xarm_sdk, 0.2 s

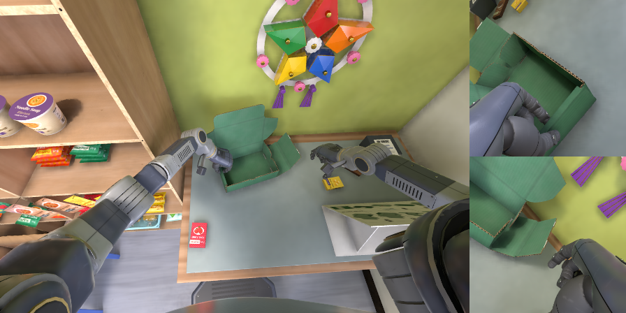R 453 -357 1020, -3 -2 -100, 98 22 -3, 49, tips 15 3 124, 15 90 125, 6 43 75, -10 40 66, -21 39 59. L 531 8 911, 5 17 -98, 4 98 17, 0, tips 18 -40 124, 16 -58 124, 7 -45 62, -10 -43 55, -22 -41 51. Base. Head -6 57. Camera 104 -9 1687, 54 -5 -84, -10 -99 0
right.set_servo_cartesian([453.2, -357.3, 1020.4, -178.3, 1.0, 102.6])
right.set_gripper_position(436)
right.move_thumb(15.1, 2.7, 124.3)
right.move_index(14.8, 90.4, 125.2)
right.move_middle(6.4, 43.4, 74.7)
right.move_ring(-9.7, 39.7, 66.0)
right.move_little(-21.5, 39.3, 59.2)
left.set_servo_cartesian([530.7, 8.0, 911.4, 170.2, 2.5, 177.4])
left.set_gripper_position(0)
left.move_thumb(17.5, -39.6, 123.8)
left.move_index(15.9, -58.2, 124.4)
left.move_middle(6.8, -44.7, 62.5)
left.move_ring(-10.0, -43.2, 55.5)
left.move_little(-21.8, -41.4, 50.9)
base.move(0.0, 0.0, 0.0)
head.move(-5.7, 57.2)

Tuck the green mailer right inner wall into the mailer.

right.set_servo_cartesian([453.2, -357.3, 1020.3, -178.3, 1.0, 102.6])
right.set_gripper_position(434)
right.move_thumb(15.1, 2.4, 124.3)
right.move_index(14.9, 90.3, 125.2)
right.move_middle(6.1, 42.7, 74.7)
right.move_ring(-9.7, 39.7, 66.2)
right.move_little(-21.3, 39.2, 59.0)
left.set_servo_cartesian([528.3, 8.4, 910.5, 170.1, 2.4, 175.9])
left.set_gripper_position(4)
left.move_thumb(15.9, -68.8, 109.5)
left.move_index(21.6, -30.1, 109.8)
left.move_middle(6.7, -44.3, 63.3)
left.move_ring(-10.3, -42.7, 55.6)
left.move_little(-21.3, -41.1, 51.3)
